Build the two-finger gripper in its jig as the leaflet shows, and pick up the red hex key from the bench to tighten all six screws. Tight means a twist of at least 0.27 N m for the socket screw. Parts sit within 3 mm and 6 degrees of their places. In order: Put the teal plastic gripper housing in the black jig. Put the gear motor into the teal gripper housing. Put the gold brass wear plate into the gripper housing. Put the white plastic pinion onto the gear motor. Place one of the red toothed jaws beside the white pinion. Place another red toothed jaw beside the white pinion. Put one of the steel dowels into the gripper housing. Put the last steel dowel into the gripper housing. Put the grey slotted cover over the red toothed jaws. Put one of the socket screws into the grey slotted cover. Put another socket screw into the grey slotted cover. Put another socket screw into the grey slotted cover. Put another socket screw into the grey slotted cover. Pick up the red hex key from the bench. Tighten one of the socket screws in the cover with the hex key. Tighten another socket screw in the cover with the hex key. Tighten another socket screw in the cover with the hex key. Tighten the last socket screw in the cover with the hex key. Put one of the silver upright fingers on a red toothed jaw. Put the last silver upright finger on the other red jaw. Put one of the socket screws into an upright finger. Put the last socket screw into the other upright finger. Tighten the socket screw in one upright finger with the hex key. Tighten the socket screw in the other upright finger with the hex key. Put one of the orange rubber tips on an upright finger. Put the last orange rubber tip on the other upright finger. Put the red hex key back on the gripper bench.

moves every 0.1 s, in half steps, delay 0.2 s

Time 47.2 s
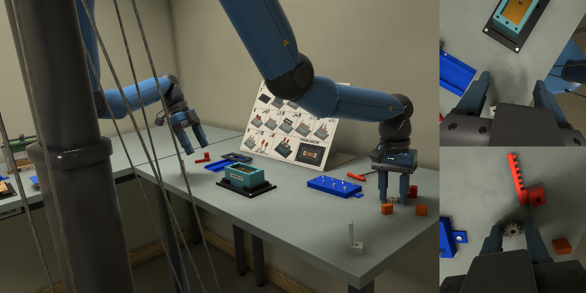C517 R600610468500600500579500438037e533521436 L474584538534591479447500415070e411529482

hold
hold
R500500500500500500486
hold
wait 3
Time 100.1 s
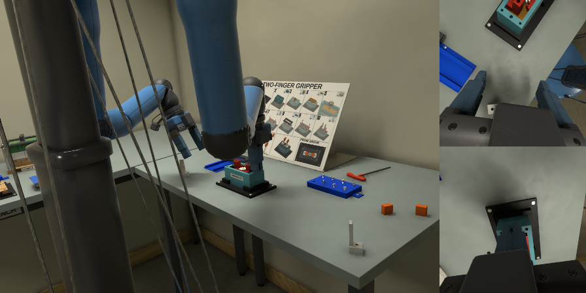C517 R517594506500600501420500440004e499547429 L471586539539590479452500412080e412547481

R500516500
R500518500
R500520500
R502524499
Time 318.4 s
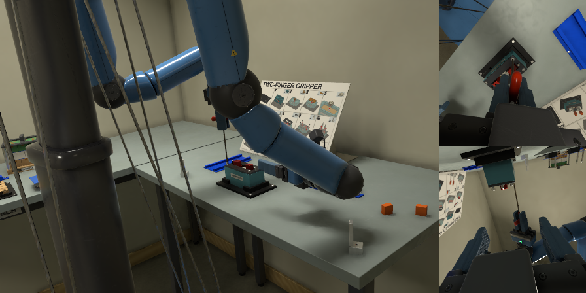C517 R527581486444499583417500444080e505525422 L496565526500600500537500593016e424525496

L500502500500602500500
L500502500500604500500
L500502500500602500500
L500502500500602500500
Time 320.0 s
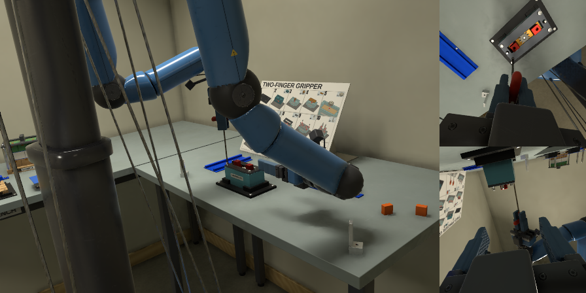C517 R527581486444499583417500444080e505525422 L496565526500600499466499406016e424525496

L500502500500604500500
L500502500500604500500
L500502500500602500500
L500502500500602500500
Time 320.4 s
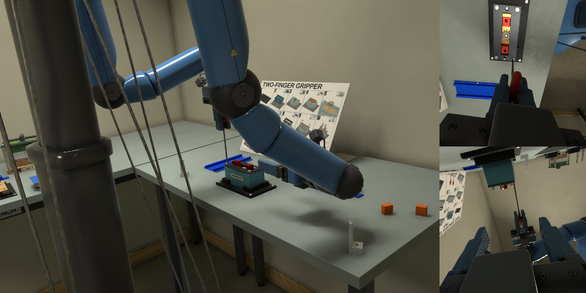C517 R527581486444499583417500444080e505525422 L496566526500600500409500458016e424525496

L500502500500602500500
L499502498502600499500
L499502498502590499500
L500502500500576500500
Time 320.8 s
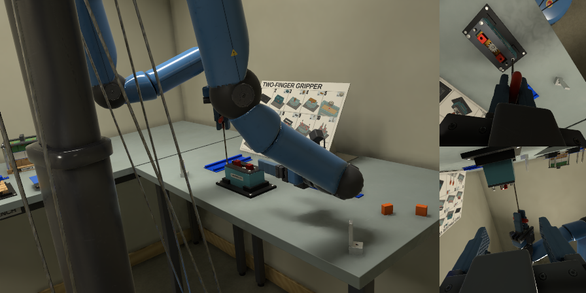C517 R527581486444499583417500444080e505525422 L496566526500600500410500543016e424525495

L500502500500558500500
L498500501500540500500
L498498501500520500500
L500496500
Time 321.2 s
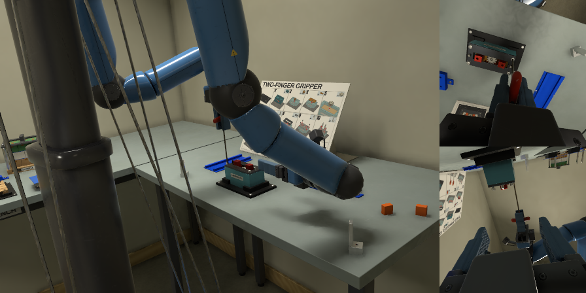C517 R527581486444499583417500444080e505525422 L496566526501600500438500579016e424525495

L500494500
L500492500500498500500
L500494500500486500500
L500498500500470500500
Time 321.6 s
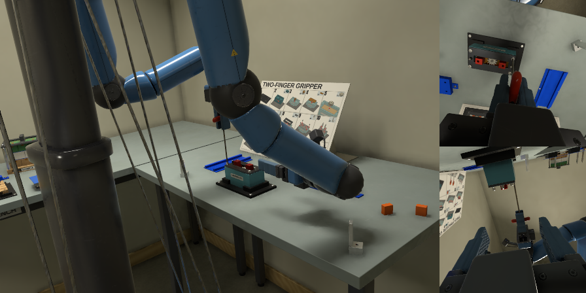C517 R527581486444499583417500444080e505525422 L496565526501600500440501580016e424525495

L500500500500452500500
L500500500500436500500
L500500500500420500500
L499500498500408500500
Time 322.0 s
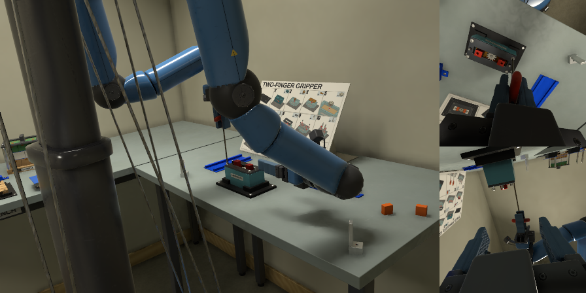C517 R527581486444499583417500444080e505525422 L496565526501600500416501554016e424525496

L499500498498402501500
L500498500498402501500
L501498502500402500500
L500500500500402500500
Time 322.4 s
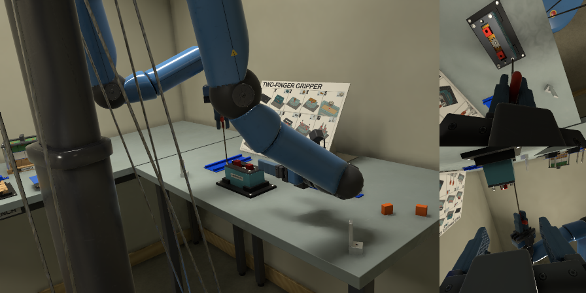C517 R527581486444499583417500444080e505525422 L496565526500600500401500484016e424525496

L500500500500402500500
L500498500500402500500
L500498500500400500500
L500500500498400501500
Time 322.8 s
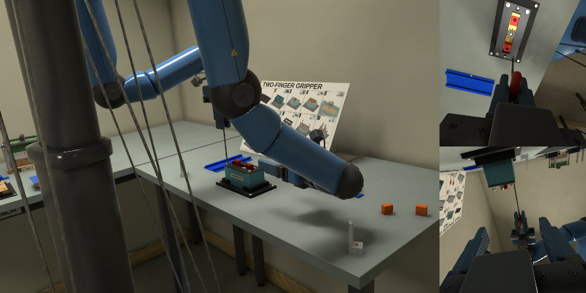C517 R527581486444499583417500444080e505525422 L496565526500600500432500426016e424525496

L500500500498402501500
L500500500500402500500
L500500500500402500500
L499500498500402500500
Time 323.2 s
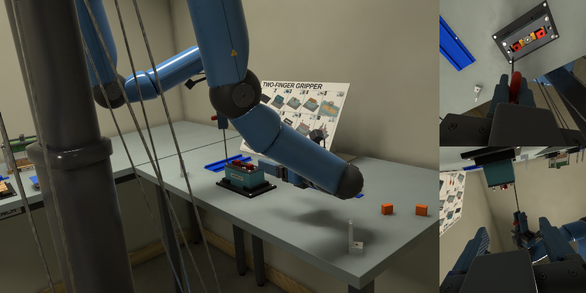C517 R527581486444499583417500444080e505525422 L496565526500600500511500401016e424525496

L499498498500402500500
L500498500500402500500
L500500500500400500500
L500500500500400500500
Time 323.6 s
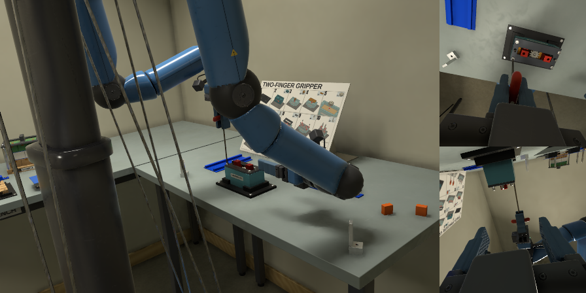C517 R527581486444499583417500444080e505525422 L496564526500600500576500436016e424525496

L500500500499402498500
L500498500499402498500
L500498500500402500500
L500500500498402501500
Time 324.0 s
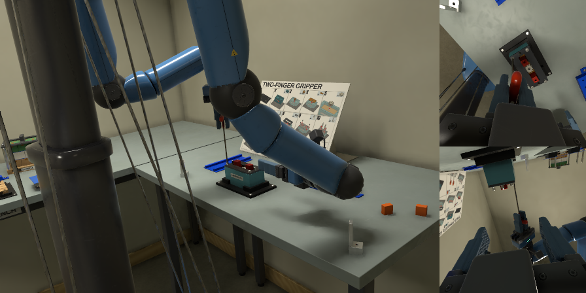C517 R527581486444499583417500444080e505525422 L496565526501600500600499497016e424525496

L499500498498402501500
L500498500500402500500
L500498500500412500500
L500500500500426500500
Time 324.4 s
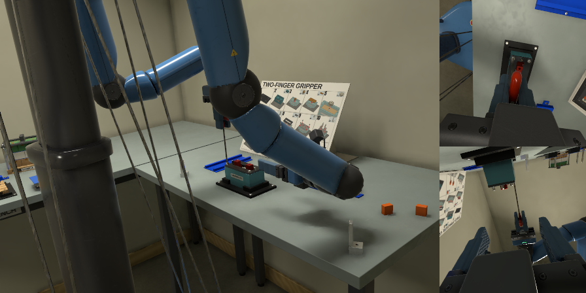C517 R527581486444499583417500444080e505525422 L496564526500600499568500573016e424525496

L500500500500446500500
L499500498500464500500
L499500498500480500500
hold
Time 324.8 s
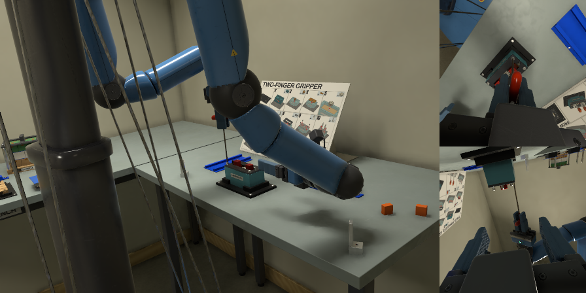C517 R527581486444499583417500444080e505525422 L496565526501600499534500594016e424525496

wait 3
L500500500
L500502500
L500502500500504500500
L500502500500508500500
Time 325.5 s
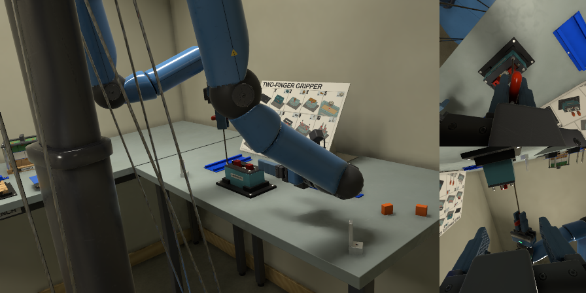C517 R527581486444499583417500444080e505525422 L496565526501600499528500596016e424525496

L500504500500510500500
L498504501500512500500
L498504501500514500500
L500506500500514500500
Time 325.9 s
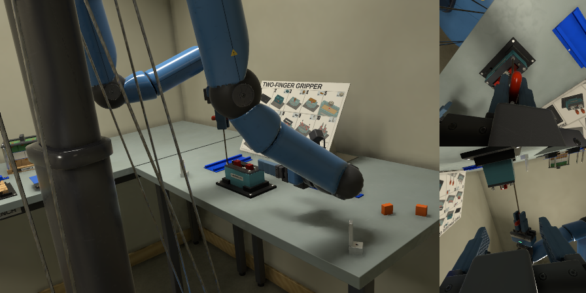C517 R527581486444499583417500444080e505525422 L496565526500600499534500594016e424525496

L500508500501512502500
L500508500500508500500
L498508501500504500500
L498508501500502500500
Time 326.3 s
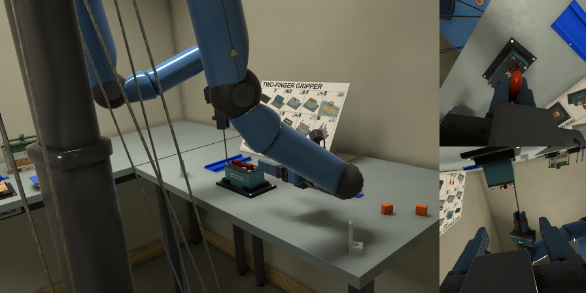C517 R527581485444499583417500444080e505525422 L496565526500600500543500590016e424525496

hold
hold
L498506501500490500500
L498504501500480500500
L500500503501478502500
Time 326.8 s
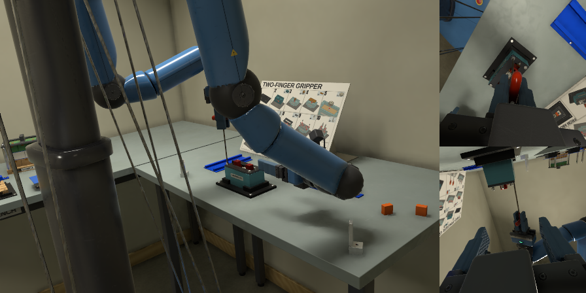C517 R527581485444499583417500444080e505525422 L496565526501600499543500590016e424525496

L500498503501480502500
L498498501500486500500
hold
L500502500
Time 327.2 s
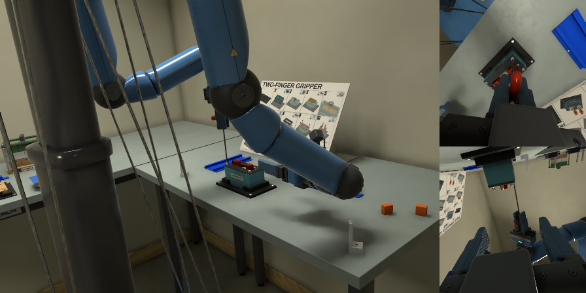C517 R527581486444499583417500444080e505525422 L496565526500600500530500595016e424525496

hold
L500504500
L500506500
L500508500
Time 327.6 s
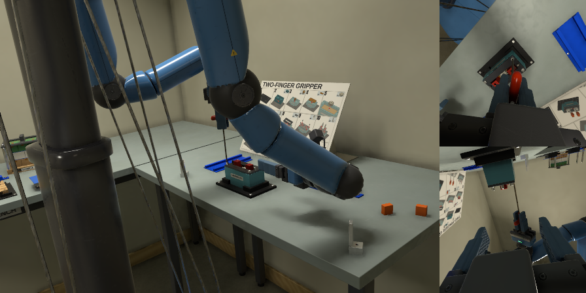C517 R527581486444499583417500444080e505525422 L496565526500600499528500596016e424525496

L500508500500502500500
L500508500500510500500
L500508500500518500500
L500508500500522500500
L500508500500522500500
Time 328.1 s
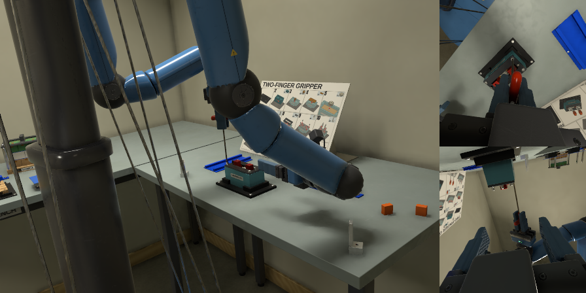C517 R527581485444499583417500444080e505525422 L496565526500600500533500595016e424525496

L500508500500514500500
hold
hold
L500506500499490498500
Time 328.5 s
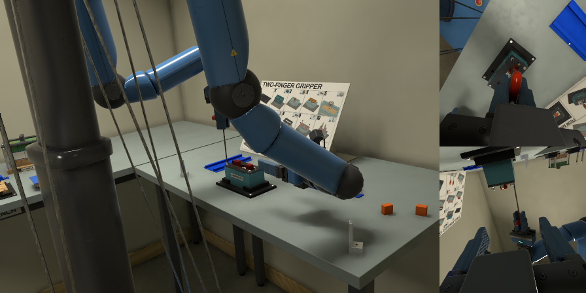C517 R527581485444499583417500444080e505525422 L496565526500600500544500590016e424525496

L500502500499482498500
L502500499500478500500
L502498499500478500500
L500498497499486498500
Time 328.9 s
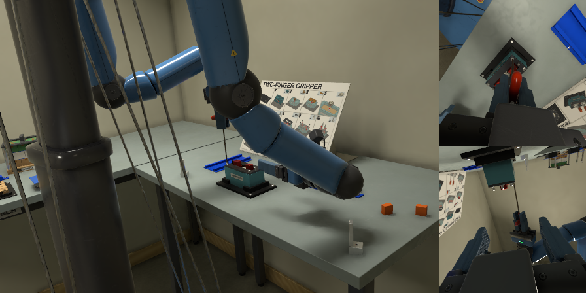C517 R527581486444499583417500444080e505525422 L496565526500600500536500593016e424525496

L499500498
L500502500500500500500
L500502500
L500504500
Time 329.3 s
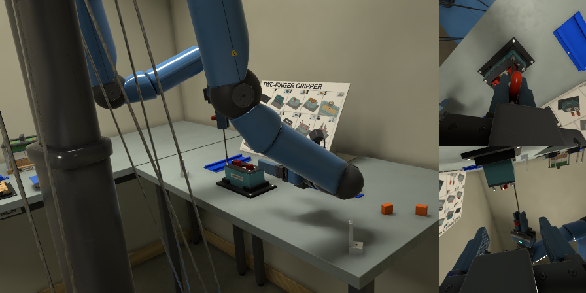C517 R527581486444499583417500444080e505525422 L496565526501600499528500596016e424525496

hold
L498506501
L498508501500502500500
L500508500500510500500
L500508500501518502500
L498508501500522500500
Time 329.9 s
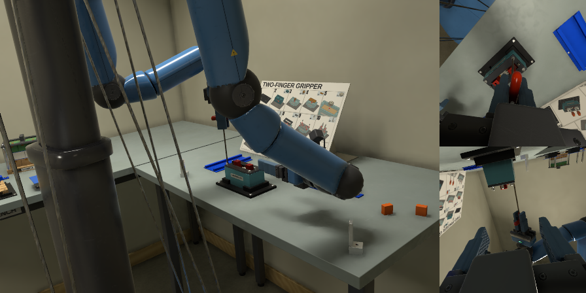C517 R527581485444499583417500444080e505525422 L496565526501600499529500596016e424525496

L498508501500522500500
hold
hold
L498508501500502500500
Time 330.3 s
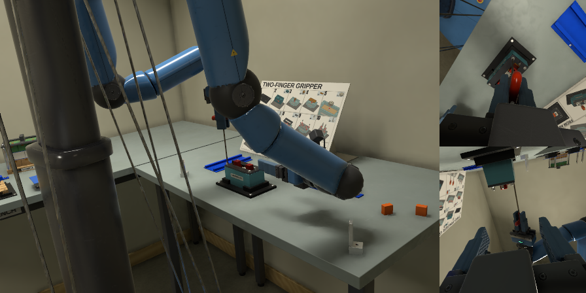C517 R527581486444499583417500444080e505525422 L496565526501600499543500590016e424525496

hold
hold
L498506501501490502500
L498502501501480502500
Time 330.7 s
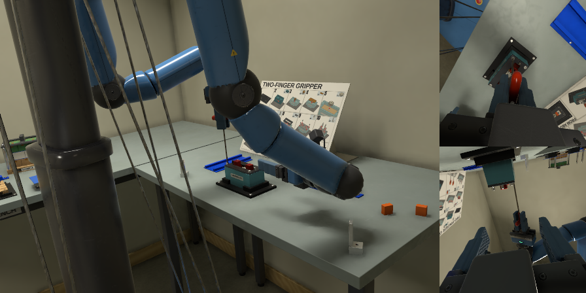C517 R527581485444499583417500444080e505525422 L496565526501600499544500590016e424525496

L498500501500478500500
L498498501500480500500
L498498501500486500500
L500500500
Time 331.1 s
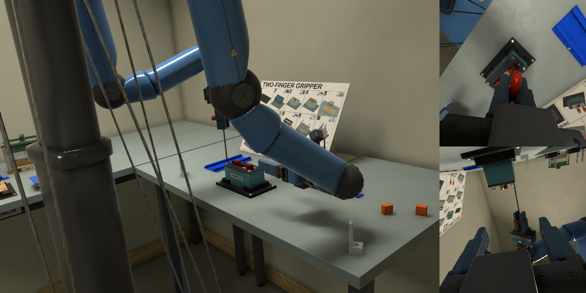C517 R527581486444499583417500444080e505525422 L496565526501600499532500595016e424525496

hold
L502502499
L500504500
L500506500
